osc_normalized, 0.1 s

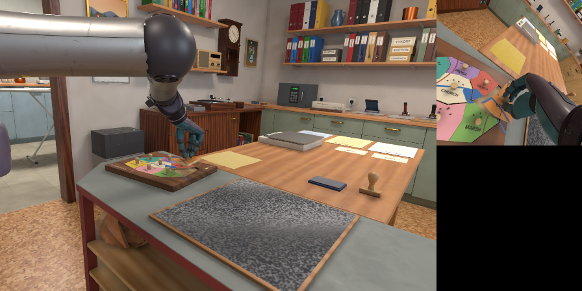R 663 -4 86, 0 0 -100, 99 -12 0, 6, tips 15 36 124, 24 58 125, 6 56 125, -10 42 58, -21 41 53. Camera -14 -565 330, 82 53 -24, 55 -83 5

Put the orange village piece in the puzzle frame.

[0.005, 0.008, -0.040, 0.000, 0.000, 0.000, 1.00, -0.002, -0.007, 0.001, 0.000, 0.000, 0.000, 0.000, 0.000, 0.000, 0.000, 0.000, 0.000, 0.000, 0.000, 0.000]
